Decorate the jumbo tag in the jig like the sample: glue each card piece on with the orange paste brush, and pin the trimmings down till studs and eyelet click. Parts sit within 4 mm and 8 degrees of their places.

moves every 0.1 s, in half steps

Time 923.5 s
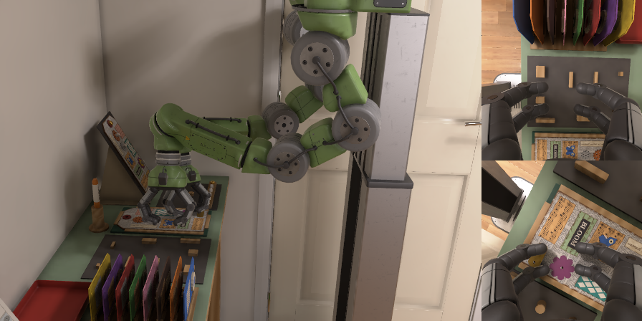C520 R465671596514595473411500454040t518472631i518527631m482528630r482472630e532607626 L457648537499595469400500504037t518527630i518474631m482474631r482526631e531600534

hold
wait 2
R501486502m500501501
R499472505t500504500i500497500m500498501r500502501
R492470521500494500500t500506500i500495500m500495500r500505500
R486482543499484498500i500495500r500505500
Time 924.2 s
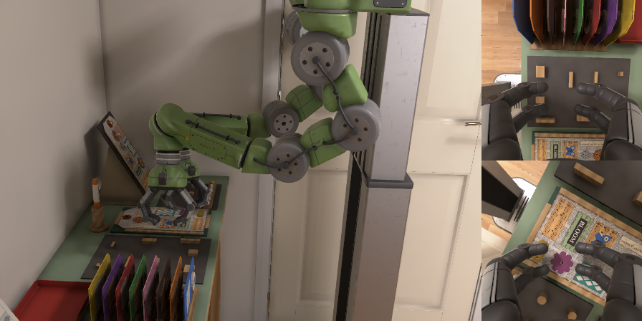C520 R464667598514595473412500452034t518475631i518525631m482527631r482474631e531605627 L457648537499595469400500504037t518527630i518474631m482474631r482526631e531600534

R478490569499474498500t500501500i500499500m500498500r500501500
R469494588500466500500t500499499i500497499m500497499r500503499
R464496600500462500500t500498500i500499500m500498500r500502500
R465496605500462500500t500499500i500498500
R469494596503464501500t500502500i500495499m500496499r500504499
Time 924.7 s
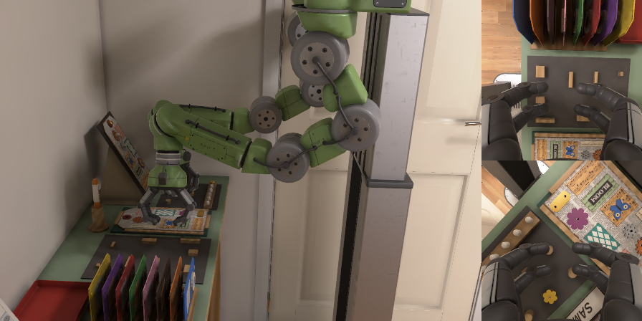C520 R457666618521595477427500432030t518476630i518522630m482523630r482478630e520603631 L457648537499595469400500504037t518527630i518474631m482474631r482526631e531600534

R474496581503470501500t500501500i500499500m500499500r500501500
R482504560503478501500t500502500i500501500r500499500
R490512538501486502500
R497510518503492501500
hold
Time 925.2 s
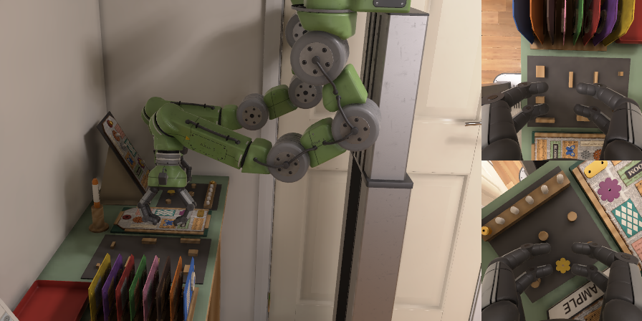C520 R452667634526595482443500418028t518478631i518521630m482522630r482478630e512602634 L457648537499595469400500504037t518527630i518474631m482474631r482526631e531600534

hold
hold
R502500499
hold
hold
hold
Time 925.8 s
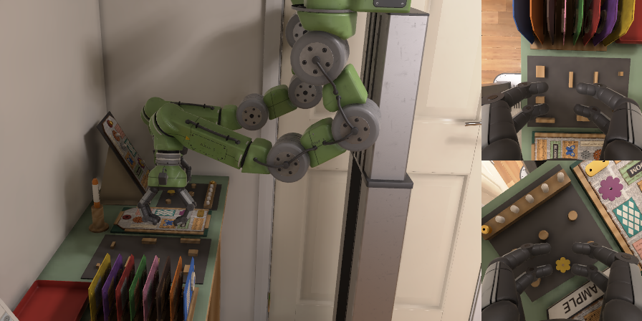C520 R452667634526595483443500418028t518478631i518522630m482522630r482478630e512602634 L457648537499595469400500504037t518527630i518474631m482474631r482526631e531600534

R502506499
R502512499
R501516497
R501514497t500503500i500498500m500498500r500502500e500512500
R501510497t500505500i500495500m500495500r500505500e500510500
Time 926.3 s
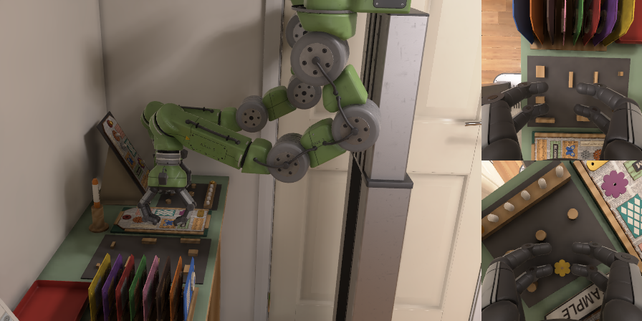C520 R452671634526595483443501418025t518480631i518521630m482521630r482479630e512604634 L457648537499595469400500504037t518527630i518474631m482474631r482526631e531601534

R500502500e498506501
Rt500503500i500495500m500495500r500505500
Rt500502500i500496500m500500501r500499500
Rt500503500m500501500r500499500
Rt500499500i500499500m500498499r500502499
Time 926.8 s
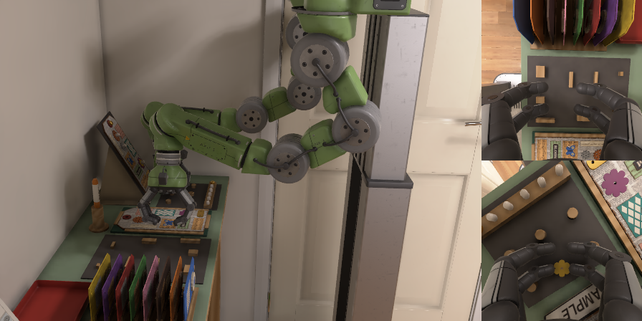C520 R452671634526595483443500418014t518485631i518514630m482518631r482481631e512605634 L457648537499595469400500504037t518527630i518474631m482474631r482526631e531601534

Rt500500499i500497498m500495498r500505498
hold
Rt500501499i500497499m500494498r500506498
hold
hold
R500490500
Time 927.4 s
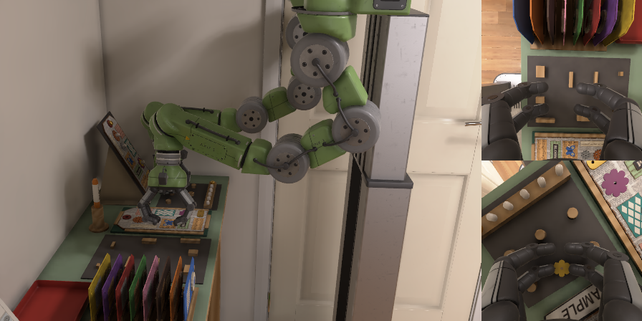C520 R452671634526595483443500418011t518485630i518511629m482518631r482481631e512605634 L457648537499595469400500504037t518527630i518474631m482474631r482526631e531601534

R502480499
R504474495498502501500
R510478485500506500500
R516486465500514500500
R523494442500522500500
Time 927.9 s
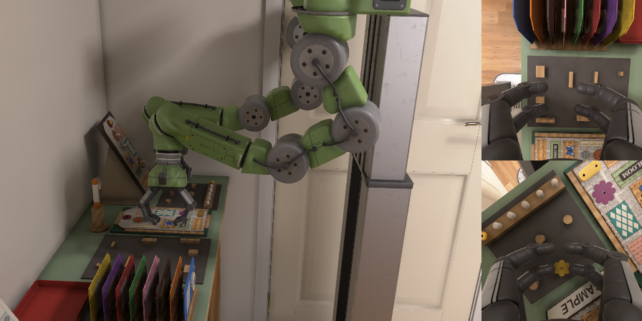C520 R453666631524595482439500421011t518485630i518511629m482518631r482481631e514603633 L457648537499595469400500504037t518527630i518474631m482474631r482526631e531601534

R531500419500530500500
R537502401500536500500
R536502397497538499500
R534502401497536499500
R529504415497530499500
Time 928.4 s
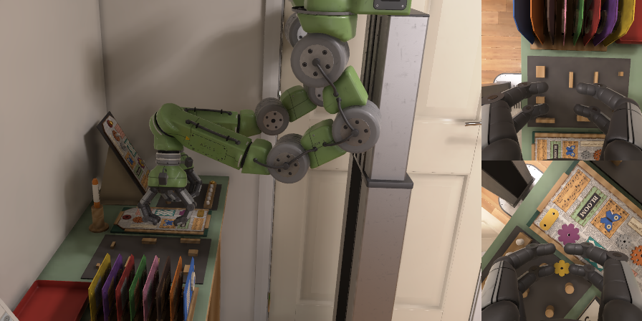C520 R461667607518595476419500442011t518485629i518511629m482518631r482481631e527604628 L457648537499595469400500504037t518527630i518474631m482474631r482526631e531601534

R525506432498524501500
R517512455498518501500
R511518475497510499500
R506514490499504498500
R502504496
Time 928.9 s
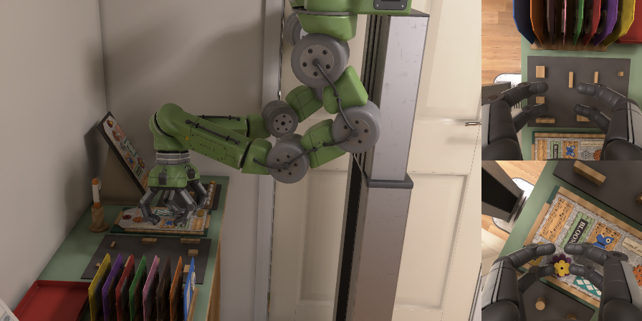C520 R464670596514595473411500454011t518485629i518511629m482518631r482481631e531605626 L457648537499595469400500504037t518527630i518474631m482474631r482526631e531601534

hold
hold
hold
hold
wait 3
R503504498511496507500e510494497
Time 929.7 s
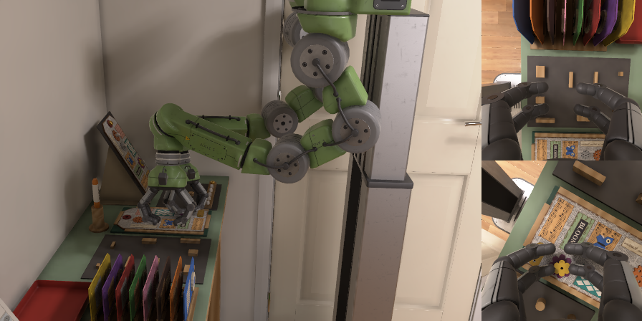C520 R464670596515595473411500454011t518485629i518511629m482518631r482481631e531605626 L457648537499595469400500504037t518527630i518474631m482474631r482526631e531601534

R505508497523492514500
R505508497519492512500t500499500i500502500m500496498r500504498
Rt500496501i500507501m500500499r500501499
Rt500495501i500509502m500503500r500498500
R501500502t500496501i500508502
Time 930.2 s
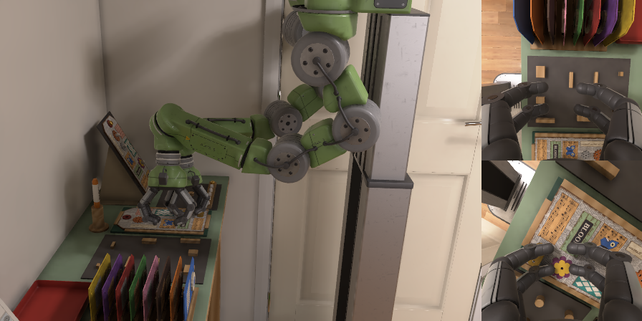C520 R465671596509598484414500450019t518481630i518516630m482518631r482481630e533605626 L457648537499595469400500504037t518527630i518474631m482474631r482526631e531601534

Rm500503500r500497500
Rt500499500i500502500
Rr500499500
R502500499
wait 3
R503486501t500505500i500495500m500495500r500505500
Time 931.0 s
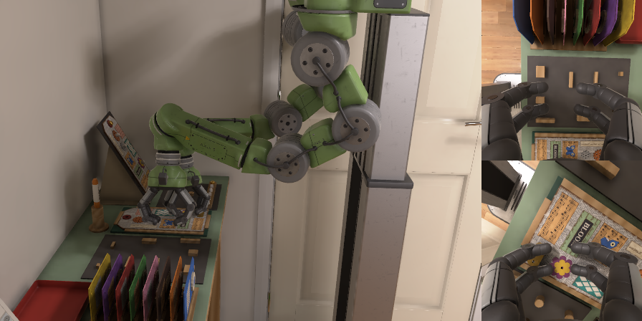C520 R465672596509598484414500450026t518479630i518521631m482521630r482479630e533605626 L457648537499595469400500504037t518527630i518474631m482474631r482526631e531601534

R504474502501494502500
R506474506505468504500t500505500i500495500m500495500r500505500
R512486509509442507500t500500499i500498499m500498499r500502499
R514494512510428508500t500501499i500496498m500497498r500504498
R515498514508426509500t500498500i500499500m500500501r500500501
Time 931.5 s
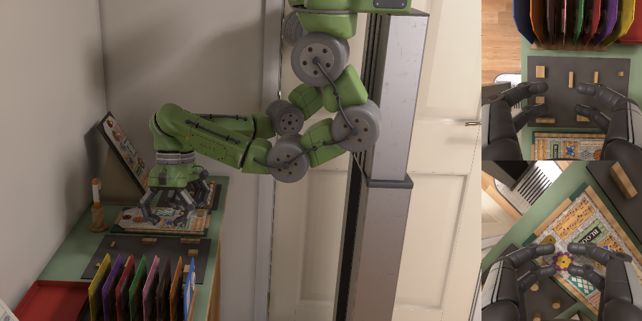C520 R467667598509599492435499424015t518484630i518515630m482515630r482485630e535605625 L457648537499595469400500504037t518527630i518474631m482474631r482526631e531601534

R514498515506426510500t500501500i500497499m500497499r500503499
R515496514506426510500t500501501i500501501m500500501r500500501
R516496516505424513500t500502500i500498500m500498499r500502499
R519498517503424512500t500501501i500501501m500501501r500499501
R516498516499426514500i500501501
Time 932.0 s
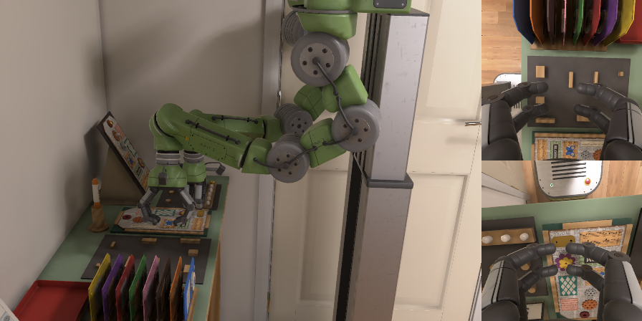C520 R470667602501600500497500400012t518485630i518513630m482514630r482486630e542608628 L457648537499595469400500504037t518527630i518474631m482474631r482526631e531601534

R515498517498426513500
R515498517498426513500
R515498517496426512500
R515496517493424511500
R516496516492424510500
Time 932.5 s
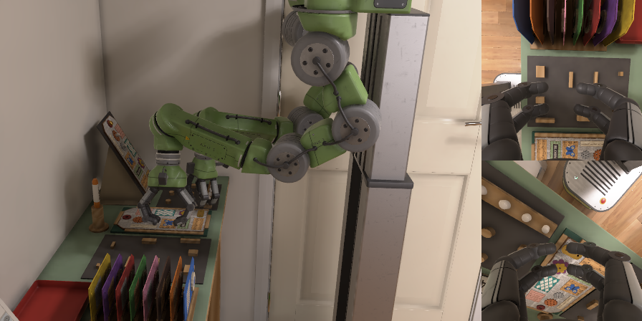C520 R473666606492599493559499419013t518485631i518515631m482515631r482485631e553611631 L457648537499595469400500504037t518527630i518474631m482474631r482526631e531601534

R515496517492424510500
R515498517489424509500
R515500517488426507500
R515502517489428504500
R509504515490438503500
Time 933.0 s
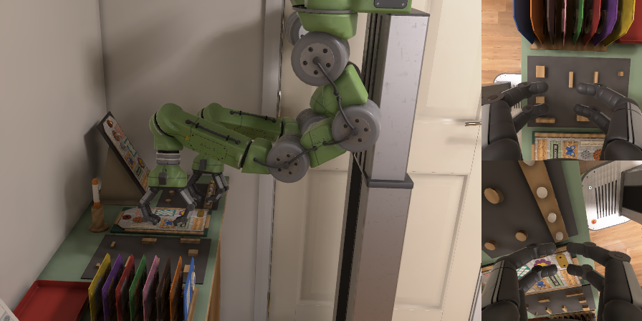C520 R477666610493598480594500467014t518485631i518515631m482515631r482485631e557612630 L457648537499595469400500504037t518527630i518474631m482474631r482526631e531601534

R507510512492452502500
R506508506496472500500
hold
hold
hold
hold
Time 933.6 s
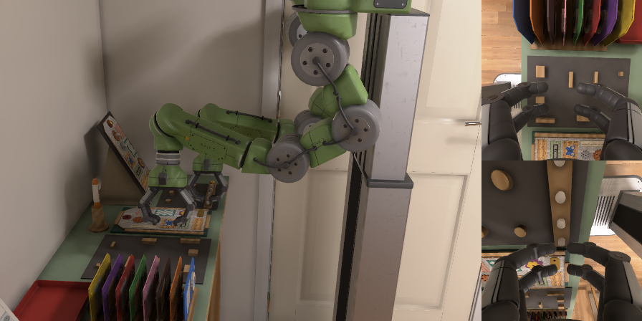C520 R478667611499596474600500496014t518485631i518515631m482515631r482485631e555613629 L457648537499595469400500504037t518527630i518474631m482474631r482526631e531601534

hold
hold
R502508499
R503514501t500503500i500497500m500497500r500503500
R503512501t500505500i500495500m500495500r500505500
R502504499t500505500i500495500m500495500r500505500
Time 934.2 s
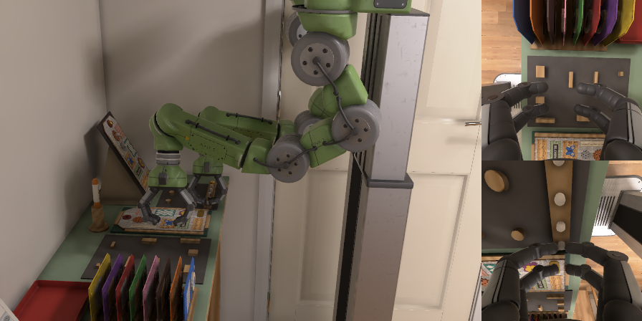C520 R478670611499596474600500495009t518488631i518512631m482513631r482487631e555613629 L457648537499595469400500504037t518527630i518474631m482474631r482526631e531601534

Rt500504500i500495500m500495500r500505500
Rt500499500i500499500m500495500r500505500
Rm500495500r500505500
Rt500501498i500497498m500499499r500501499
Rt500504498i500494497m500497497r500503497
Ri500493497m500496497r500504497
